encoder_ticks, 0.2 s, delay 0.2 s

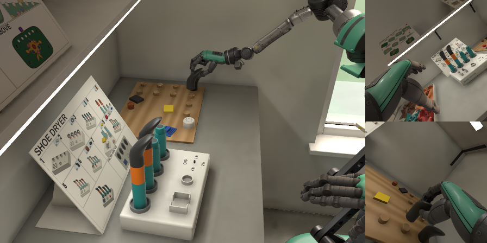R joints 67 114 -100 99 -50 -25 154, 376 -704 133, 51 -32 -80, 68 -43 60, 17, tips 15 29 124, 24 61 125, 7 61 125, -10 41 57, -21 40 52. L joints 32 43 5 105 91 -65 -33, 553 245 312, 41 -46 -79, -52 59 -62, 96, tips 15 12 123, 21 -106 124, 4 -106 125, -13 -107 122, -28 -104 102. Torso joints 248. Base. Camera 988 580 806, -33 -77 -54, -92 39 1
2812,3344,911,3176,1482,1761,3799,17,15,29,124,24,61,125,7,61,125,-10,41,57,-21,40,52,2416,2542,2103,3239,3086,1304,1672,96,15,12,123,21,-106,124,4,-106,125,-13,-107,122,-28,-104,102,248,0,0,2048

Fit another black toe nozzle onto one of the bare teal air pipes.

2700,3349,1089,3316,1793,1684,3532,2,17,50,117,22,50,122,6,52,121,-10,42,56,-21,41,51,2415,2542,2103,3240,3086,1304,1672,96,15,12,123,21,-106,124,4,-106,125,-13,-107,122,-28,-104,102,248,0,0,2048
